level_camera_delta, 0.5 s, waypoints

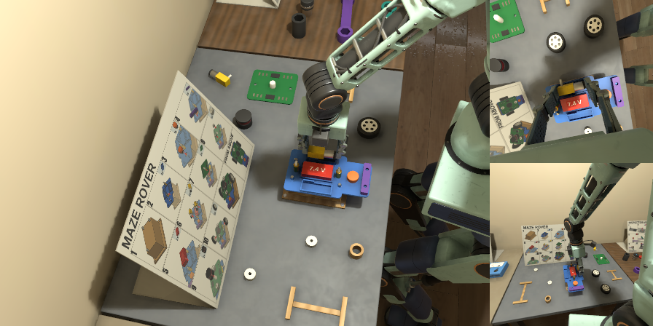R 90 1033 664, 4 98 17, 98 0 -22, 62. Base. Camera 1140, -7 85 52, 100 8 0

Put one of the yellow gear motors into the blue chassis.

R500505500500500500492 B501500500
